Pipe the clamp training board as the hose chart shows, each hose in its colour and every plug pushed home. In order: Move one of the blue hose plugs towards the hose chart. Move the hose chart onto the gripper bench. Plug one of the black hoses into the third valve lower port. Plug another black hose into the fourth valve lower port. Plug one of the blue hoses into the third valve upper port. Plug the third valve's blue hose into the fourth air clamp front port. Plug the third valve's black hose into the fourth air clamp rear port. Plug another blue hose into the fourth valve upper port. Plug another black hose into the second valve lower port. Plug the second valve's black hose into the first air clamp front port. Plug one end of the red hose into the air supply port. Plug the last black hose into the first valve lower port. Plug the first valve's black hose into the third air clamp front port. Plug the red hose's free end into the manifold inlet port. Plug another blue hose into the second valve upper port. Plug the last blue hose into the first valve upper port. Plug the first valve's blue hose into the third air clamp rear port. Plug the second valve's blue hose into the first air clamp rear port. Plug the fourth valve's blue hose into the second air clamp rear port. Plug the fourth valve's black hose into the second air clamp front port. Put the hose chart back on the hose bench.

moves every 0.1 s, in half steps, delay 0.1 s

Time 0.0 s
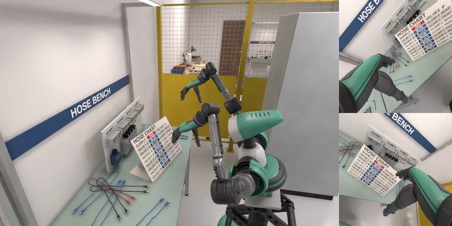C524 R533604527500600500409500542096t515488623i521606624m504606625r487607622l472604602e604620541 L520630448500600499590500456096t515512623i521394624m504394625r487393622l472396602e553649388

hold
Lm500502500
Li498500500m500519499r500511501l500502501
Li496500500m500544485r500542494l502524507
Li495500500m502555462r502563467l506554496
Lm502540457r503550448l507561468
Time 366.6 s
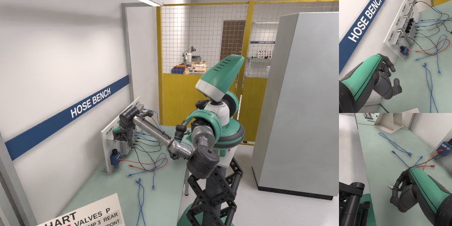C524 R513712523521593470420499440000t518535606i519556607m507544569r490541562l479539556e568652621 L448629443500600499556499417010t517471606i518435608m506456574r490460566l479461559e529616391

R500500500m500500497l500500498
Rm500500497r500501497l500500498
Rm500500497r500501497l500501498
hold
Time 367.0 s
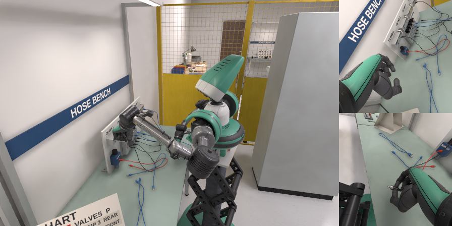C524 R513712523521593470420499440000t518535606i519556607m507544565r490541559l479540553e568652621 L448629443500600499556499417010t517471606i518435608m506456574r490460566l479461559e529616391

Rm500501498r500501498l500501498
hold
hold
Rr499501499l500501500
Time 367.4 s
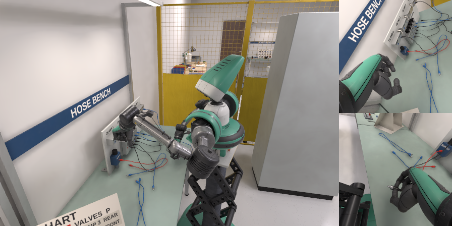C524 R513712523521593470420499440001t518535606i519556607m507545563r490542557l478541551e568652621 L448629443500600499556499417010t517471606i518435608m506456574r490460566l479461559e529616391

hold
R500494500
R501476502
R501454504502502499500
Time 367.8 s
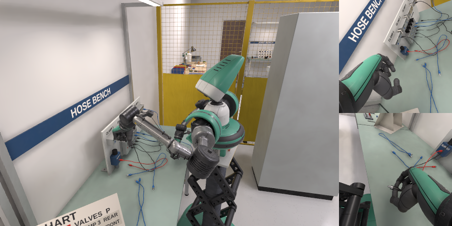C524 R513711523522593470420499440001t518535606i519556607m507545563r490543556l478542551e568651621 L448629443500600499556499417010t517471606i518435608m506456574r490460566l479461559e529616391

R496430507505508497500
R493412511510518492500
R484392521515534489500t502511494i502490495e479446509
R477382533518546486500t502513493i502488494e471432507
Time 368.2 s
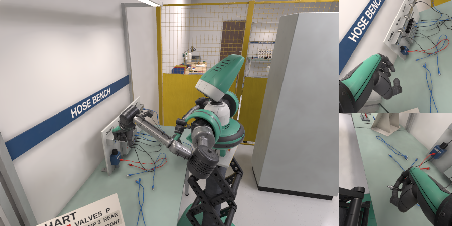C524 R512696525522594472415504447001t518535606i519556607m507545563r489543556l478542551e567644623 L448629443500600499556499417010t517471606i518435608m506456574r490460566l479461559e529616391

R468386545518554486500t503515492i503486492
R463398555518556488500t502517490i502485490
R458410561517558492500t503519488i501483488
R454422569514558493500t503519488i503482488
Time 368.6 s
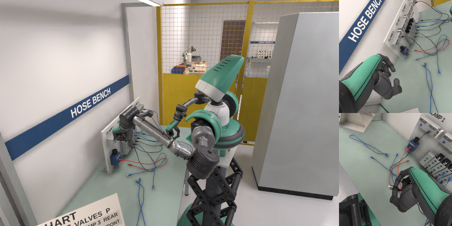C524 R505674534520595476403516484000t518535606i519556608m507545563r489543556l478542551e563631624 L448629443500600499556500417010t517471606i518435608m506456574r490460566l479461559e529616391

R452434574512558495500
R449444578511560499500i504483488e496454499
R447458579508560502500
R445468579507560504500
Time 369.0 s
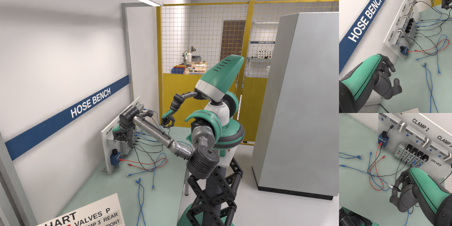C524 R495661549512596476405518526000t519535606i519556608m507545563r489543556l478542551e562622624 L448629443500600499556500417010t517471606i518435608m506456574r490460566l479461559e529616391

R447478579505560503500
R445482579505560505500
R441492578504560509500
R439502577503560511500e482492489
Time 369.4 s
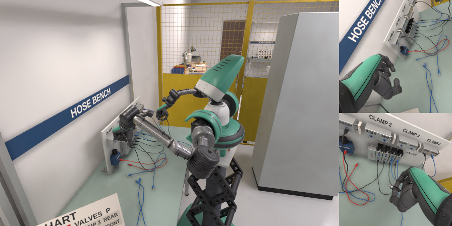C524 R483657565498597476424514563000t519535606i519556608m507545563r489543556l478542551e560620623 L448629443500600499556499417010t517471606i518435608m506456574r490460566l479461559e529616391

R440510573503560511500
R441514570503560513500
R440518565502560515500
R439522561502558517500
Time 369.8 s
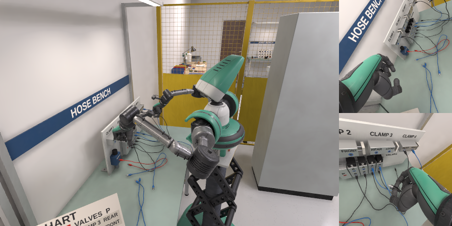C524 R470659580481597482455508589000t519535606i519556608m507545563r489543556l478542551e555621620 L448629443499600499556499417010t517471606i518435608m506456574r490460566l479461559e529616391

R442524557504558517500
R445526552503558519500e458510469
R445528546503558519500
R445528540501556519500
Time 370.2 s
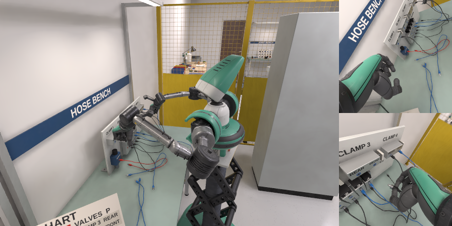C524 R458663592465593495494504600000t519535606i519556608m507545563r489543556l478542551e547623614 L448629443499600499556499417010t517471606i518435608m506456574r490460566l479461559e529616391

R446528534502550517500
R447524528502540515500
R451522521501524511500
R459518514501510504500
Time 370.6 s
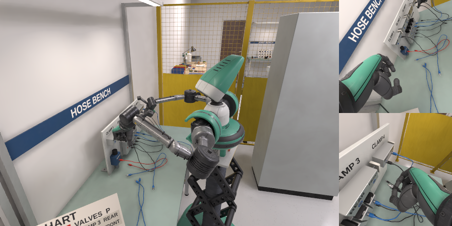C524 R446668599455589509526504597000t519535606i519556608m507545563r489543556l478542551e538627605 L448629443499600499556499417010t517471606i518435608m506456574r490460566l479461559e529616391

R475510508501502502500
R491504502
Rt501517490i504484489
Rt500513493i502488492m500500499r500501499l500500499
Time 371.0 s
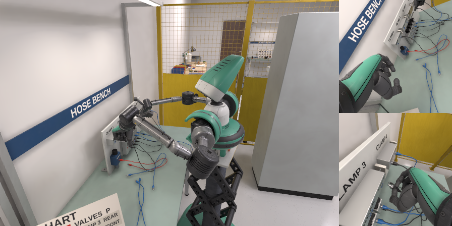C524 R442670601454588510528504596000t519535606i519556608m507545563r489543556l478542551e536628603 L448629443500600499556499417010t517471606i518435608m506456574r490460566l479461559e529616391

Rt500508496i502492495
hold
hold
hold
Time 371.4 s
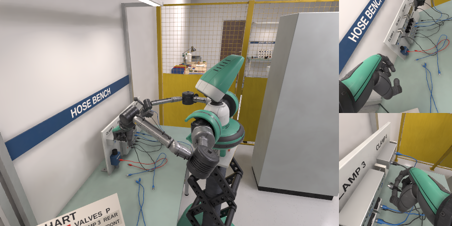C524 R442670601454588510528504596001t519535606i520556608m507545562r490543555l478542550e536628603 L448629443500600499556499417010t517471606i518435608m506456574r490460566l479461559e529616391

R494500499
R490498499
R486498498
R486498498
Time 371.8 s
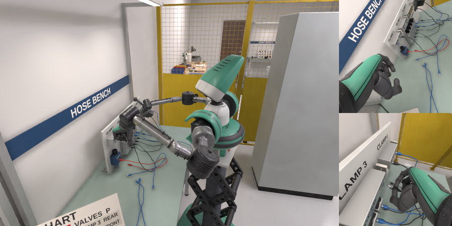C524 R441670601454588510528504596000t519535606i520556608m507545562r490543555l478542550e535628601 L448629443500600499556499417010t517471606i518435608m506456574r490460566l479461559e529616391

R490500498
R494500500
R494500500
R493498502
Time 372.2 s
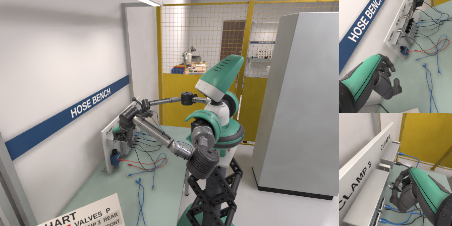C524 R439670601454588510528504596001t519535606i520556608m507545562r490543555l478542550e534628599 L448629443500600499556499417010t517471606i518435608m506456574r490460566l479461559e529616391

R494496500
R496492501
R496490501t502511494i501490493l501500501
R495490503t502513493i502488492e497488497
